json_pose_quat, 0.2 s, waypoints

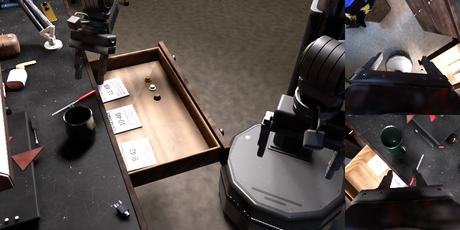R 456 -565 195, 47 3 -88, 8 -100 1, 55. L 600 -14 295, 0 0 -100, 0 -100 0, 110. Camera 1065 -46 807, -65 -29 -70, -41 91 0
{"right": {"position": [0.456, -0.565, 0.195], "rotation": [0.005, -0.969, -0.040, -0.243], "gripper": 0.055}, "left": {"position": [0.600, -0.014, 0.295], "rotation": [0.001, -1.000, 0.000, 0.001], "gripper": 0.110}}

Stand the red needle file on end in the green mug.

{"right": {"position": [0.448, -0.572, 0.184], "rotation": [-0.013, -0.962, 0.009, -0.272], "gripper": 0.045}, "left": {"rotation": [0.000, -1.000, 0.000, 0.001]}}
